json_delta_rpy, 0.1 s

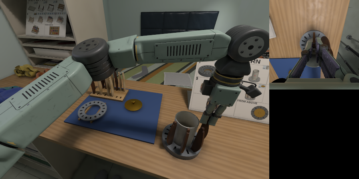R 557 -501 943, 0 0 -100, -99 14 0, 7. Base. Camera 232 -313 1265, 81 16 -57, 17 -98 -2

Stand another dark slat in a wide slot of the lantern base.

{"arm": {"position": {"x": 0.0, "y": 0.0, "z": -0.6}, "grip": 0.00}}
